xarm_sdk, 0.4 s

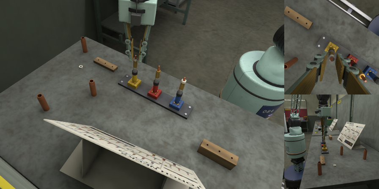R -77 -661 185, 0 0 -100, 35 94 0, 25. Base. Camera 545 -819 699, -62 20 -76, 23 97 6
arm.set_servo_cartesian([-77.0, -660.9, 185.4, -179.8, -0.1, 159.4])
arm.set_gripper_position(121)
base.move(0.0, 0.0, 0.0)

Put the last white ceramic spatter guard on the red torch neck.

arm.set_servo_cartesian([-76.9, -660.9, 202.4, -179.8, -0.1, 159.4])
arm.set_gripper_position(155)
base.move(0.0, 0.1, 0.0)
